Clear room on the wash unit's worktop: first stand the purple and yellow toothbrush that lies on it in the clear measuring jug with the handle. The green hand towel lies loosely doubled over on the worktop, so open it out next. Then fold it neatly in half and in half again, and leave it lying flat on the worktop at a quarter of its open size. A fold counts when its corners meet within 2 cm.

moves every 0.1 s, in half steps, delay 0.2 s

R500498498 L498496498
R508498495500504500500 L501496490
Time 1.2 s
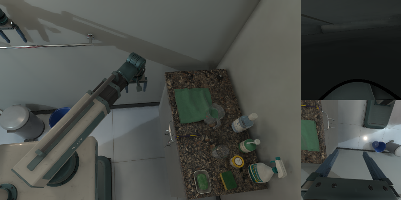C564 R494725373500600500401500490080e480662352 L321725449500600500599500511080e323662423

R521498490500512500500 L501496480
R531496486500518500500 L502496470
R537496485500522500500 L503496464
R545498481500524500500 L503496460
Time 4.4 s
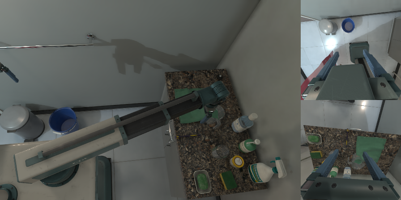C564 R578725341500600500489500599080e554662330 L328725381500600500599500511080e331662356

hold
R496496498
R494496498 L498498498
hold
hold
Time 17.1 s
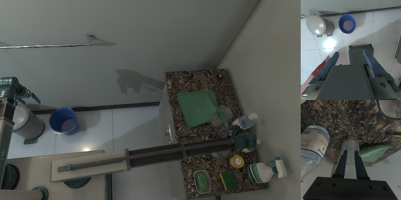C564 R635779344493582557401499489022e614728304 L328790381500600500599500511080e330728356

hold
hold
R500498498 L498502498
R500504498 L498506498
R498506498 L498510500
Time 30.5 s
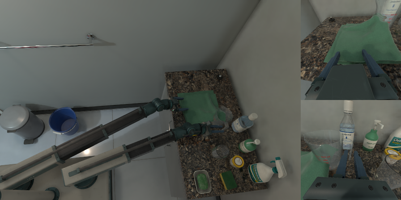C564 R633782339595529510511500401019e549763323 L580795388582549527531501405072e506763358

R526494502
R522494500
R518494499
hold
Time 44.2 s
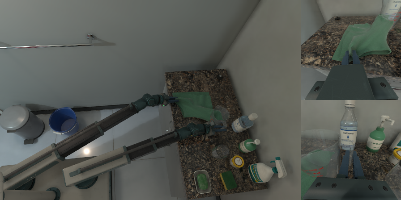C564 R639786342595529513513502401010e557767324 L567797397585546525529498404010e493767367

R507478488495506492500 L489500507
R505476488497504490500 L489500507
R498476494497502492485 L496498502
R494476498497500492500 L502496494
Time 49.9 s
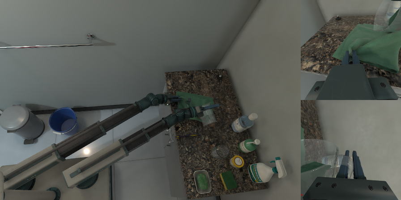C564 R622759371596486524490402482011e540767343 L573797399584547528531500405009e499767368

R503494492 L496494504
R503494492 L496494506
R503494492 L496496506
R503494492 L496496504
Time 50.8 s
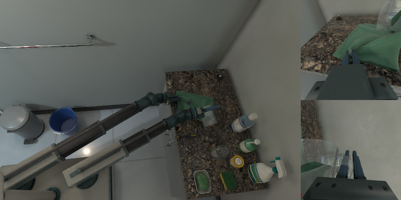C564 R623759368596486523490402482011e541767341 L572797401584547527531500405009e498767369

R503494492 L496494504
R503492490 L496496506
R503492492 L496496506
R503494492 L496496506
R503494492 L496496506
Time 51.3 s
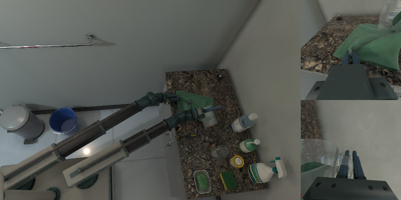C564 R624759367596486523490402482011e541767340 L572797402584547527531500405009e498767370

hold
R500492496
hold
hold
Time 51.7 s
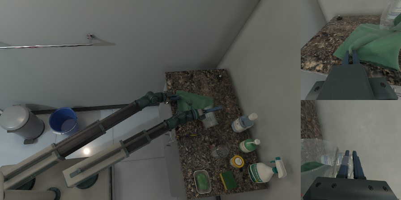C564 R624759366596486523490402481011e542767339 L572797402584547527531500405009e498767371

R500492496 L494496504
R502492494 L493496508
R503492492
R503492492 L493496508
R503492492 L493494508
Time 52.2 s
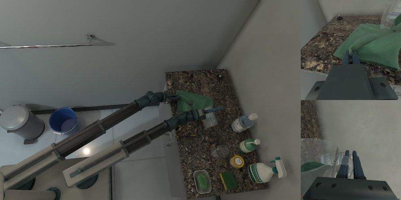C564 R625759366596486523491402481011e542767339 L571797403584547527531500405009e498767371

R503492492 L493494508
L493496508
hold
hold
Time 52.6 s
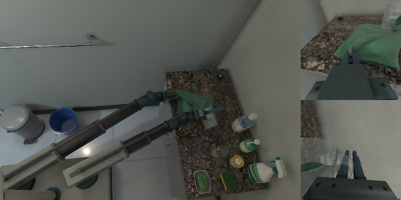C564 R626760364596486523491402481011e543767338 L571797403584547527531500405009e497767372

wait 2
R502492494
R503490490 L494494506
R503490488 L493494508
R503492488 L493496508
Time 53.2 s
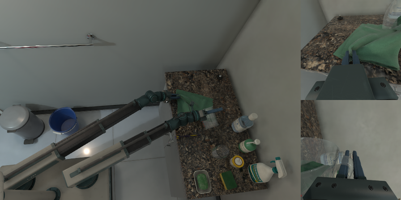C564 R626760364596486523491402481011e543767337 L571797404584547527531500405009e497767372

R505492486 L493496508
R505492486 L493494508
R503492488 L493494508
R503490490 L491496509
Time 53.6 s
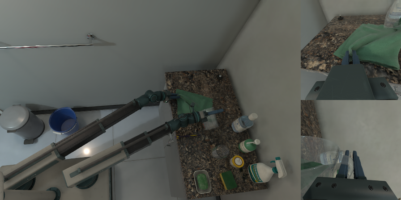C564 R627760362596486523491402481012e544767336 L571797404584547527531499405009e497767373

R505490490
R505492490 L493496508
R503492492
L494496506
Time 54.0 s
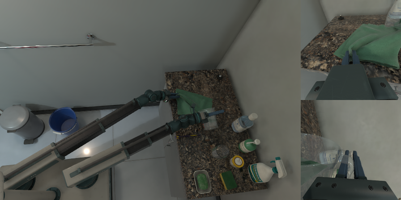C564 R628760360596486523491402481013e545767334 L570797405584547527531499405009e496767374

hold
hold
R503492492 L494496506
R505492488 L491496507
R505490488
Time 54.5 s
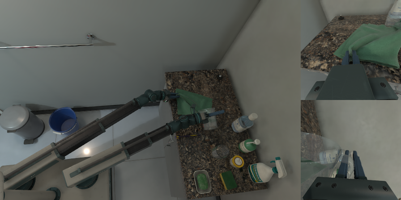C564 R628760360596486523491402481013e545767334 L570797405584547527531499405009e496767374

R505490488 L493496508
R505492488 L493496510
R503492488 L493496510
R503492488 L493496508
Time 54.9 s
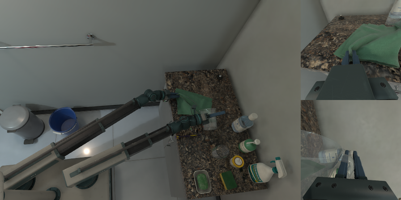C564 R629759358596486523491402481014e546767333 L570797406584547527531499405009e496767375

R503492488 L493496508
R505492490 L493496508
R503494492
R503494492 L494496506
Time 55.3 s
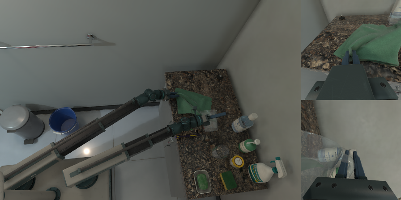C564 R630759356596486523490402481014e546767331 L569797407584547527531500405009e496767375

hold
hold
L496496504
hold
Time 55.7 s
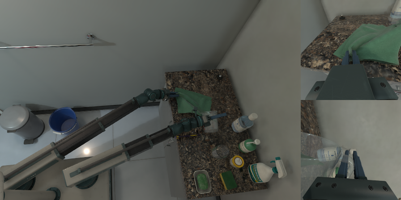C564 R630759355596486523490402482013e547767330 L569797407584547527531500405009e495767376

hold
hold
hold
hold
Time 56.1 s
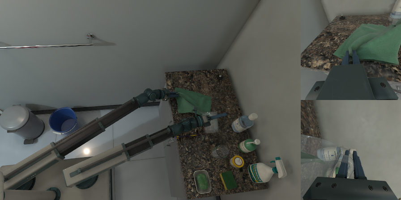C564 R630759355596486523490402482012e547767330 L569797408584547527531500405009e496767376

hold
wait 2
R500492494 L496496504
R501492492 L494496506
R503494490
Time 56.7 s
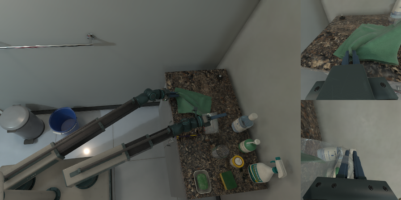C564 R630759355596486524490402482012e547767330 L569797408584547527531500405009e496767376

R503492488 L494496506
R503492488
R503492490 L494496506
R505492490
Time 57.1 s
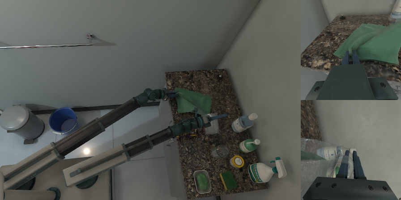C564 R631759354596486524490402482012e547767329 L569797408584547527531500405009e495767376

R505492490 L494496506
R505492488 L493496508
R503490488
R503490488 L491496509
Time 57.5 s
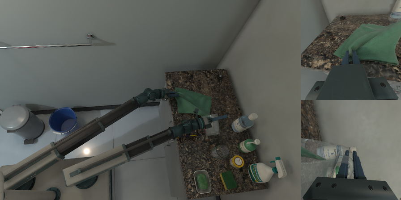C564 R631760352596486524491402481012e548767327 L569797408584547527531499405009e495767376

R505490490
hold
L491496507
hold
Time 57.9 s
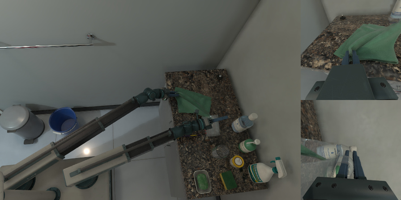C564 R632760351596487524491402480012e548767326 L569797409584547527530499405009e495767377

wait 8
R502488494492502495500
R502488496488502495500
R500488500484502493500
R500488500482502493500
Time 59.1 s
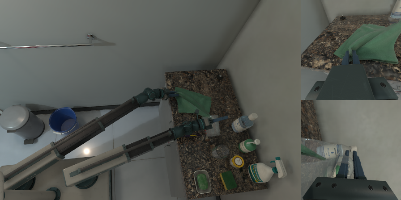C564 R632760351596487524491402481012e548767326 L569797409584547527530499405009e495767377

R500488500482502493500
R500490502482502493500
R502488502480502493500
R502488502479502492500
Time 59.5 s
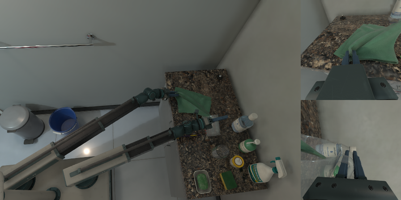C564 R632760352596487524489401490013e548767327 L569797409584547527530499405009e495767377

R500488502479504492500
R500488502479504492500
R502488502479502492500
R502488502477502492500
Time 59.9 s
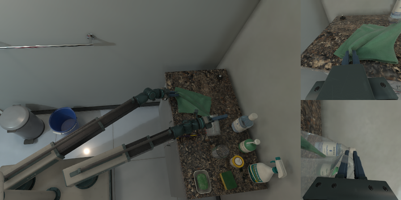C564 R632760353596487524486401501014e548767328 L569797409584547527530499405009e495767377

R500488504477504490500
R500486504479504490500
R502486502479502490500
R502486500480502493500
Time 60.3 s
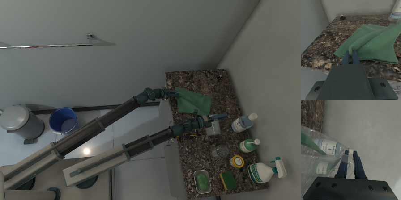C564 R632760355596487524484402514015e548767329 L569797409584547526530499405009e495767377

R502488500480502493500
R502488500480502493500
R502486500484502493500
R502486500486502493500
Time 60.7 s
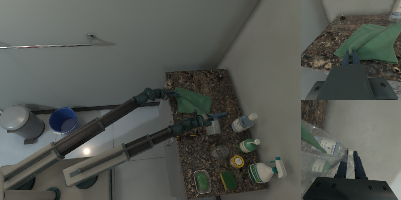C564 R631760356596487524482405524016e548767330 L569797409584547527530499405009e495767377

hold
hold
hold
R500488494 L493492508
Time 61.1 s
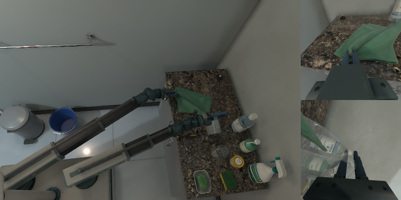C564 R632760357596487524480407530017e548767331 L569797409584547527530499405009e495767377

R499488492 L491490507502498498500
R499488490 L491488509502498496500
R499488490 L491486511504496496500
R499488488 L491484511504496494500
R497488488 L491484511504496494500
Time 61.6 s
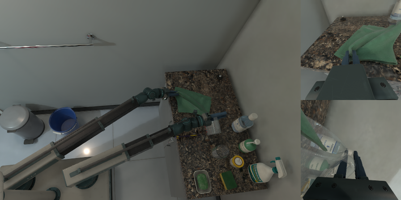C564 R631760356596487524480407530017e548767330 L568796409585545527531499405009e495767377

R497488488 L491484513504496494500
R499488486 L491482513504496494500
R499488486 L491482513502496494500
R499488488 L491484513502496494500
